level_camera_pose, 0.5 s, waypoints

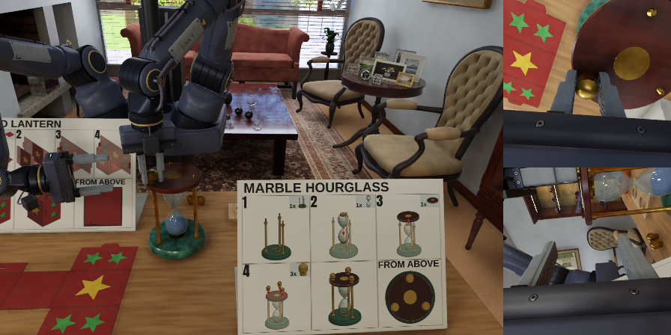R -330 421 752, 96 0 28, -1 100 0, 70. L -208 403 712, 0 100 0, 92 0 38, 24. Base. Camera 615, 2 46 89, 100 -3 0
R417605438596500528499600500070 L448601428500600500592500538024 B500500500

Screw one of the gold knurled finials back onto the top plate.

R418605438 L448601428500600500596500472000
